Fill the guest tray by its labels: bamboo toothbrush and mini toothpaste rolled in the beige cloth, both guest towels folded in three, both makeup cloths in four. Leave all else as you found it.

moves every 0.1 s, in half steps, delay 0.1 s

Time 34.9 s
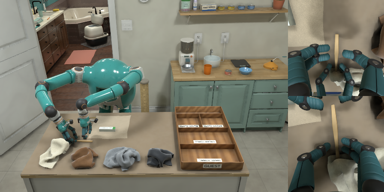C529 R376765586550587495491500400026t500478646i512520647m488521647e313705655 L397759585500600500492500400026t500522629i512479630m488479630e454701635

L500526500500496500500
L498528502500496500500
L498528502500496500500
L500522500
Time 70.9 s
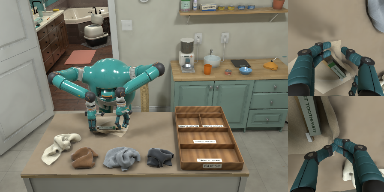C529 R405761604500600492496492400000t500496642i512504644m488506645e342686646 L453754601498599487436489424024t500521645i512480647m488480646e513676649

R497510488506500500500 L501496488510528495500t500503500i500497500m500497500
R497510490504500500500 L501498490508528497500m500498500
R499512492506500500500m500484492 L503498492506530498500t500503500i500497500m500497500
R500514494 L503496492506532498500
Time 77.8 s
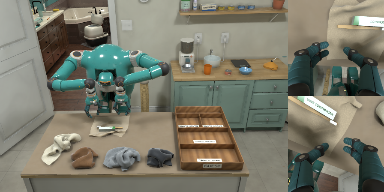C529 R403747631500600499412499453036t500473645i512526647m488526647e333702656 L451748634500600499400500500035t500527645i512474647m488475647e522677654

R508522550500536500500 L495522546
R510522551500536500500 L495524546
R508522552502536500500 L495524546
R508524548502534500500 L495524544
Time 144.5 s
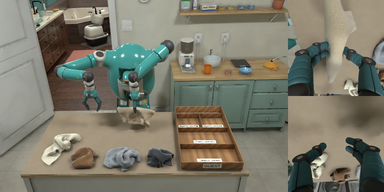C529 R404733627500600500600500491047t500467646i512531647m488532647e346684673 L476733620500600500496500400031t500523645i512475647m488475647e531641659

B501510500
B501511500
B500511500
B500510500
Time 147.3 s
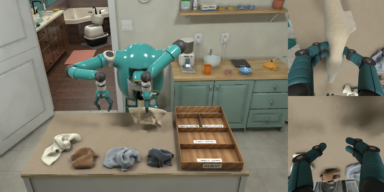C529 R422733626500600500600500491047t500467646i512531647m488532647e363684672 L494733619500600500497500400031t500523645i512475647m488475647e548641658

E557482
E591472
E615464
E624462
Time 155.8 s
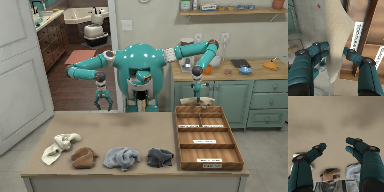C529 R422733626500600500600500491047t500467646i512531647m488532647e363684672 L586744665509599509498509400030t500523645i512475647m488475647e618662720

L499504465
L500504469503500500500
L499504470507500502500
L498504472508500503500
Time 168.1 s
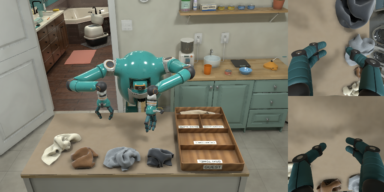C529 R422753626500600502600500491047t500467646i512531647m488532647e362713667 L497745578489591461460460418047t500533645i512469646m488468646e564686645

R500532498e500552492 L500528500498500500500e512566490
R500526498e502548490 L500522500e510564490
R500508500498500500500e500532494 L500508500498500500500e504548496
L500498500e504522498
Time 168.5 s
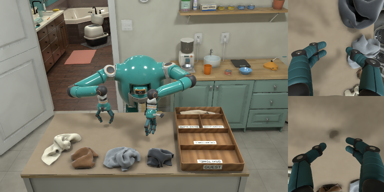C529 R422759626500600500600500491047t500467646i512531647m488532647e362723665 L497750578488591460460459418047t500533645i512469646m488468646e566699643

Le500502500
hold
hold
R504500486498498500500e504492494 L502502500
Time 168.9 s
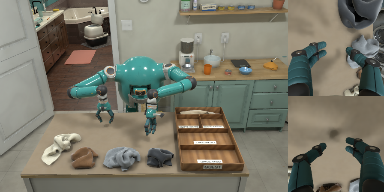C529 R422758626500600500600500491047t500467646i512531647m488532647e362723665 L497750578488591459460458419047t500533645i512469646m488468646e566699643

R506496474496496500500t500499500i500501500e506480490 L502500500502502498500
R508494464494494500500e510472486 L504498502502504498500
R510492458492494498500m500501500e508474488 L502498502502506498500
R514490452492494498500e516486482 L504496502502506496500
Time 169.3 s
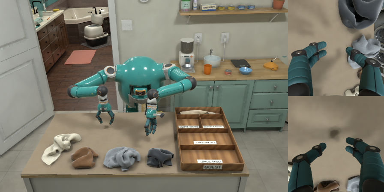C529 R423757621500600497600500494048t500467646i512532647m488532647e364719663 L498749578489591460458460419047t500533645i512469646m488468646e566699643

R514490448490492498500t500499500i500501500 L504496502502506496500
R516492444490490498500 L506496502502506496500
R516492442490492500500m500501500 L506496502504506496500
R518492440488492500500 L504494502504508496500
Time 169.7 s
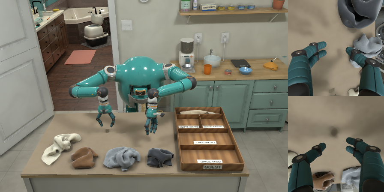C529 R426755609502600491600498500049t500466646i512532647m488532647e368717659 L498748579489592462453462420047t500533645i512469646m488468646e566698643

R518492440488490498500 L502496504502508496500
R518492440488490498500 L502496504502508496500
R518494442488492498500t500499500i500501500m500501500 L504496504504508496500
R516498444488492498500 L502496504504508496500
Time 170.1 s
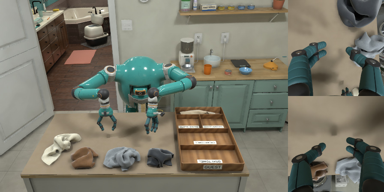C529 R431753594504598482600497508050t500466646i512533647m488533647e376717652 L499747579490593465446466423047t500533645i512469646m488468646e566697643

R514500446488492498500 L502496502502506496500
R516504446490492496500 L500494504504508496500
R516508446490490496500 L500494504504508496500
R516514444488490494500 L500496504504510496500
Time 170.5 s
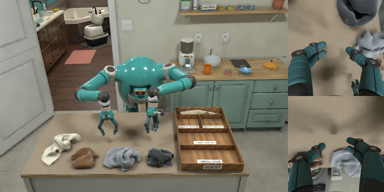C529 R434753582508596475599496515051t500465646i512533647m488534647e382718649 L500746580491595469441470425047t500533645i512469646m488468646e565696643

R516518442488490494500 L500496504504510496500
R518520444490490494500 L500496506504510496500
R518522446490490494500 L500496506504510496500
R516522452490492496500 L500496504504510496500
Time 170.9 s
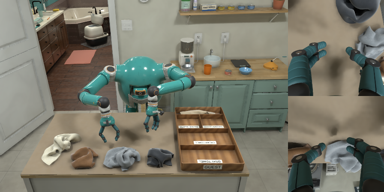C529 R438757569515594469597493523051t500465646i512533647m488534647e388721646 L500745582492596472435474429047t500533645i512469646m488468646e564696642

R514520458490494496500 L500496504504508496500
R510514466492494496500 L500496504504506496500
R506512476
R504506488498498498500 L500500500500502498500
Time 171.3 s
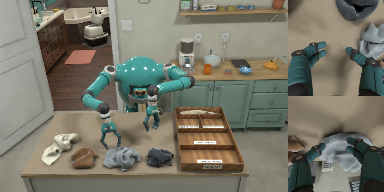C529 R441761561519592464596491528051t500465646i512533647m488534647e392723644 L500744582493597475430477432047t500533645i512469646m488468646e563695642

R502502496
R500500500498500500500
hold
hold
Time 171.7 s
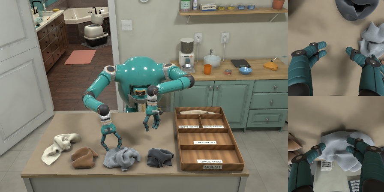C529 R441762559520591463595491529051t500465646i512533647m488534647e393723644 L500744582494597475429478433047t500533645i512469646m488468646e563695642

R500504498
R502508498
R502512498
R502514498
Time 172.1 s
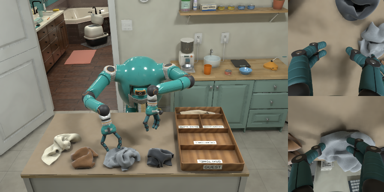C529 R441762559519591463595491529051t500465646i512533647m488534647e393723644 L500744582494597475429478433047t500533645i512469646m488468646e563695642

R504516496
R504516496
R502514498
R500510500
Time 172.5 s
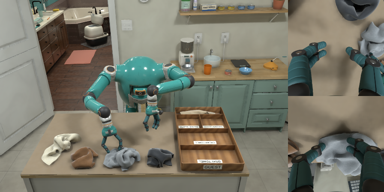C529 R442765558520591463595491529051t500465646i512534647m488534647e394725644 L500744582494597475429478433047t500533645i512469646m488468646e563695642

R500508500i500500499
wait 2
Rt500502500i500497500m500498500
Rt500505499m500496499
Rt500511498i500492500m500492499
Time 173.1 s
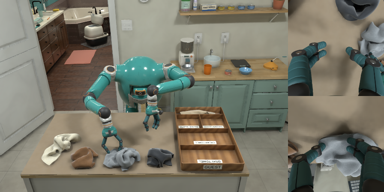C529 R442766558519591463595491529051t500466646i512534646m488533647e395725644 L500744582494597475429478433047t500533645i512469646m488468646e563695642

Rt500514497i500489499m500490498
Rt500514497i500487498m500489498
Rt500510498i500488498m500491498
Rm500494499
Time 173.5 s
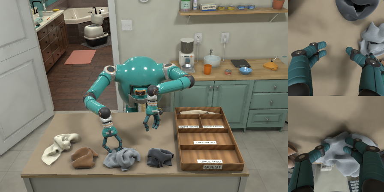C529 R443766558520591463595491529027t500480643i512526645m488522645e395725644 L500744582494597475430478433047t500533645i512469646m488468646e563695642

Rt500501501i500495500m500497501
Rt500499501m500499501
Rt500497502i500498501m500501501
Rt500499501i500497500m500500501
Rt500503500i500494500m500497500
Rt500507498i500492499m500495499
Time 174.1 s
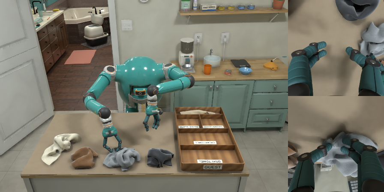C529 R443766558520591463595491529022t500482644i512522646m488519646e395725644 L500744582494597475429478433047t500533645i512469646m488468646e563695642

R496506498t500513495i500487497m500489497
Rt500516493i500484495m500487495
Rt500514494i500484495m500488496
Rt500509497i500489497
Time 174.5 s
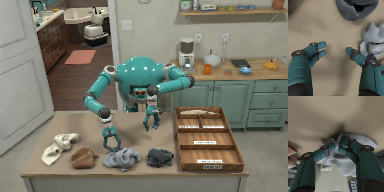C529 R442766558520591463595491529003t500492640i512514644m488511644e395725644 L500744582494597475430478433047t500533645i512469646m488468646e563695642

R500504500t500511495i500488496m500489496
Rt500511495m500489496
Rt500513494i500487496m500487496
R498504500t500512494i500487495m500489496
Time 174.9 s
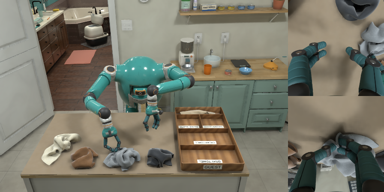C529 R442767558520591463595491529000t500495640i512511644m488504642e395725644 L500744582494597475429478433047t500533645i512469646m488468646e563695642

Rt500512494i500486495
Rt500513494i500485495
hold
Rt500513493m500493497
Rt500514493i500484494
hold
Rm500492497
Rt500515492
Ri500483493
Rm500492496
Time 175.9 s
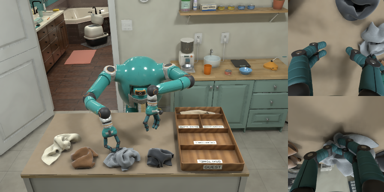C529 R442766558520591463595491529000t500496642i512511645m488501643e395725644 L500744582494597475429478433047t500533645i512469646m488468646e563695642

Rm500491496
hold
R500504500
R500500502t500516491i500482493
R498494502e494490500
R498488502
R498482504m500491495 L500498500
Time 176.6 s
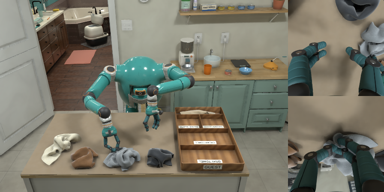C529 R442765558519591463595491529000t500496642i512510646m488501643e394724644 L500744582494597475429478433047t500533645i512469646m488468646e563695642

R500478506i500482492
R500478506
R500478506
R498482504
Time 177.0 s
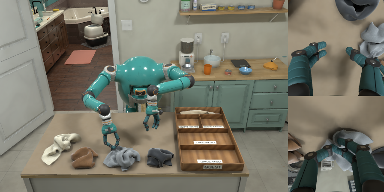C529 R442761560519591463595491529000t500495642i512510646m488501643e393722644 L500744582494597475429478433047t500533645i512469646m488468646e563695642

R498486502
R500490502
hold
hold
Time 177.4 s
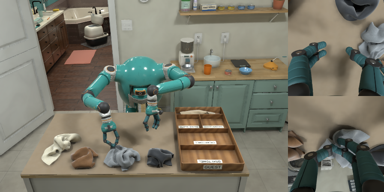C529 R442758560519591463595491529000t500495642i512510646m488501643e392721644 L500744582494597475429478433047t500533645i512469646m488468646e563695642

R500500500
hold
R500498502 L502500500502498502500
R502492508502502502500 L506500502504494504500
R502484516506506504500 L510498504506490508500
R502476522508508506500 L514498506508486510500
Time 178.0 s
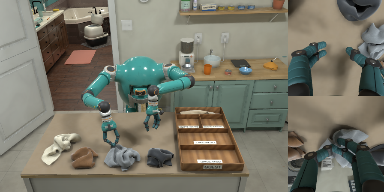C529 R442756562517592465596492527000t500495642i512510646m488501643e392720644 L501744583491597477433477429047t500533645i512469646m488468646e564695643

R504472526508510508500 L516498506510484512500
R504472528508512508500 L518498506512482514500
R504470530508512508500 L520496508514480516500
R504470534510510508500 L520496508514478516500
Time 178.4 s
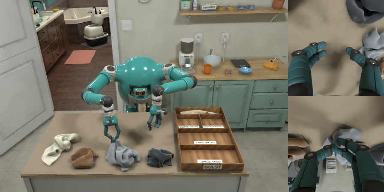C529 R443750568509595469598496518000t500495642i512510646m488501643e393716643 L505743584484597484446478419047t500533645i512469646m488468646e569697644

R504470536510510508500 L518498508512480514500
R504472534510510506500 L516500510512482512500
R504476534510508506500 L514498512510486512500
R504478536510506504500 L512498514510488514500
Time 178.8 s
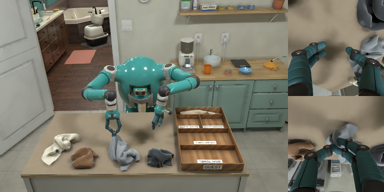C529 R443744576503597475599500511000t500495642i512510646m488501643e394712643 L508743587476597490460481410047t500533645i512469646m488468646e574698646

R506480540510504502500 L512498518512488514500
R504478542510504500500e490482504 L510498520512490516500
R504480544512506500500e488474506 L510500522512490516500
R506480548512506500500e488470506 L510500524512488514500
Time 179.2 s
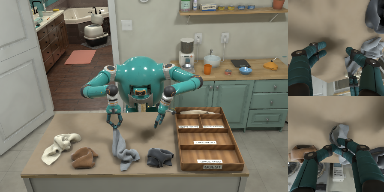C529 R444739586501598483600500507000t500496642i512510646m488501643e392708643 L510742591465594496470485406047t500533645i512469646m488468646e580700649

R508478548512504500500e490472506 L512498526512488514500
R508480548510504500500e490470506 L512498526512490514500
R506482548510504500500e488464508 L510498526512490514500
R504482546510504500500e486468510 L510500526512490514500
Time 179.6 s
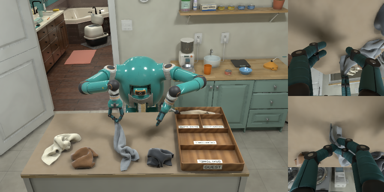C529 R446735596500600490600500504000t500496642i512510646m488501643e389701645 L512742597456590501480491403047t500533645i512469646m488468646e586702653

R504482544510504500500e490466508 L510500526510492514500
R506484542510504502500e492470508 L508500526510492512500
R506484538508502500500 L508498522510492510500
R506488534508502500500e494470512 L506500520508494510500
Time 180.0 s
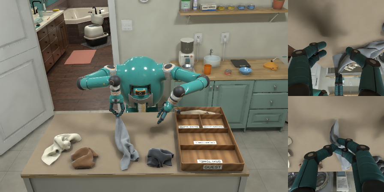C529 R447731606500600496600500501000t500496642i512510646m488501643e387695647 L514741603448585504487496401047t500533645i512469646m488468646e592703657

R504492528e494462512 L504504518506496508500
R504488522504502500500e496470510 L504498512504496506500
R502492516504502500500e498482506 L504498508504496504500
L502500504
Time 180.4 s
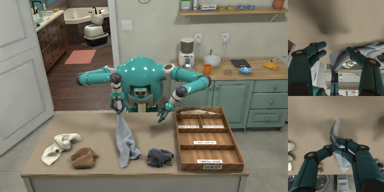C529 R448730611499600500600501500000t500496642i512510646m488501643e386689649 L515742606443582505490500400047t500533645i512469646m488468646e595704660

R500500502
L500502500
hold
hold
R500496500 L500496500
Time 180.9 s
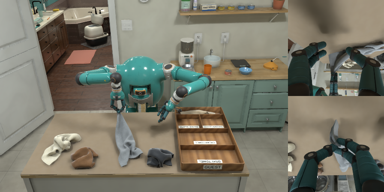C529 R448730611499600500600501500000t500496642i512510646m488501643e386689649 L515742606443582505490500400047t500533645i512469646m488468646e595704660

R502484500e504506496 L500486500e498496500
R502470500e508502494 L500470500e498488502
R500458500498500500500e508492496 L498456500498500502500e496478502
R500446500e510480498 L498446502e494470502
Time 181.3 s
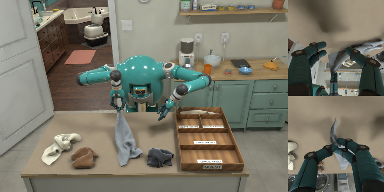C529 R448723611500600499600500500000t500496642i512510646m488501643e388688648 L515735606443582505490499400047t500533645i512469646m488468646e595701660

R500448500e510472502 L500448502e494464504
R500452502e510468504 L500452500e492460504
R500454500498500500500e508464508 L500454500498500500500e492458506
R500452502e508460510 L500452500e492456508
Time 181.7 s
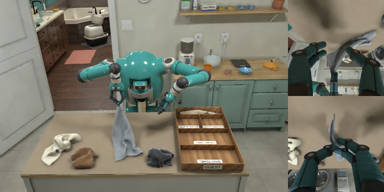C529 R448713611500600499600500500000t500496642i512510646m488501643e389683649 L515725606443582505490499400047t500533645i512469646m488468646e594695661

R500454502e508460512 L500454500e490454508
R500456502e510460512 L500456502e490454510
R500460500e510462514 L500460502e488456510
R502462500498500500500e512462516 L500462500e486458512
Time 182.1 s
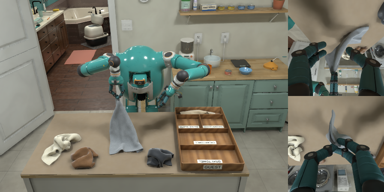C529 R448701612500600498600500500000t500496642i512510646m488501643e392672652 L515713606443582504490498400047t500533645i512469646m488468646e591682663

R500464500e514464520 L500466500e484460514
R500468500500500500500e518468522 L500470500e480460516
R500480498502500500500e522472524 L500480498e474464516
R500498496504500500500e522490518 L500498498504500500500e476480512
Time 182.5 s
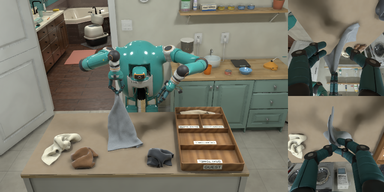C529 R448694612500600498600500500000t500496642i512510646m488501643e396665657 L515706606443582504490498401047t500533645i512469646m488468646e586674666

R500512496504500500500e514508506 L500512498e484500502
Re504514498 L500516498
hold
hold
